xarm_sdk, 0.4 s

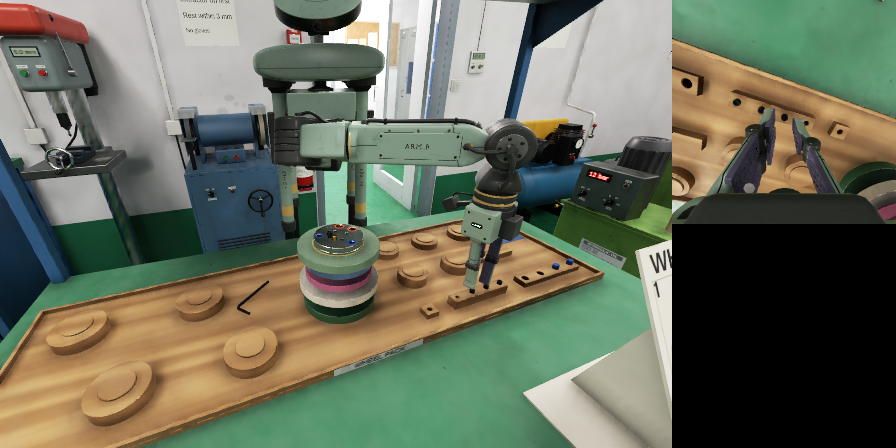R 727 267 67, 0 0 -100, 59 -81 0, 22. Base. Camera 1175 -23 418, -89 6 -45, 7 100 -1
arm.set_servo_cartesian([726.6, 267.2, 66.8, 179.9, 0.0, 36.3])
arm.set_gripper_position(156)
base.move(0.0, 0.0, 0.0)

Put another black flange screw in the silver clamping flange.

arm.set_servo_cartesian([729.8, 264.8, 51.0, 179.9, -0.1, 36.4])
